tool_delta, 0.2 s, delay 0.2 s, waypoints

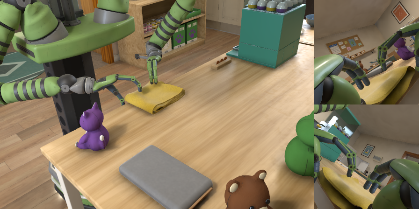R -145 596 1036, 71 70 1, 70 -71 1, 90, tips 15 -12 143, 23 93 144, 6 93 144. L -51 597 1132, 3 71 -71, -4 71 70, 86, tips 15 10 143, 23 -91 144, 6 -91 144. Camera 613, -3 53 85, 100 6 0

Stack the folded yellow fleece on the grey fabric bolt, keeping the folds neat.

R499499500500500500501t500500500i500500500m499501500 L500500500500500500501t500500500i500501500m500501500
